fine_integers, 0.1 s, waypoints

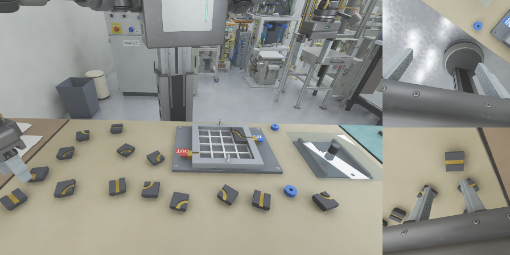R 572 -545 940, 0 0 -100, -65 -76 0, 49. L 460 339 1091, 0 0 -100, 0 -100 0, 110. Base. Camera 961 -277 1265, -77 28 -57, 33 94 2
57176,-54466,93953,-29473,10798,58,4906,46001,33866,109111,31413,0,2,11000,0,0,0

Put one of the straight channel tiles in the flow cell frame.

57419,-56517,92773,-28967,12151,-44,4906,45985,33867,109142,31413,0,-6,11000,2,-1,-1
